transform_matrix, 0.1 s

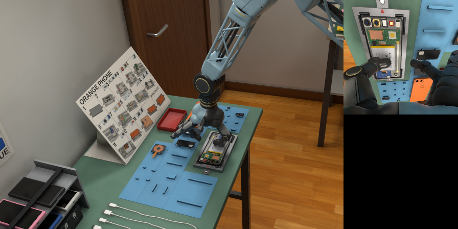R 724 -226 33, 10 -1 -99, 99 -6 10, 46, tips 0 -36 158, 30 124 158, 0 33 161, -30 121 161. Camera 310 882 1034, 36 -73 -59, -93 -36 -12
matrix: 0.058 0.993 0.102 0.724 0.998 -0.058 -0.008 -0.226 -0.002 0.102 -0.995 0.033; gripper: 0.046; thumb: 0.000 -0.036 0.158; index: 0.030 0.124 0.158; middle: 0.000 0.033 0.161; ring: -0.030 0.121 0.161

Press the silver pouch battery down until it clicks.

matrix: 0.221 0.970 0.099 0.731 0.975 -0.219 -0.024 -0.232 -0.001 0.101 -0.995 0.043; gripper: 0.029; thumb: 0.000 -0.030 0.157; index: 0.030 0.124 0.157; middle: 0.000 0.027 0.160; ring: -0.030 0.125 0.157
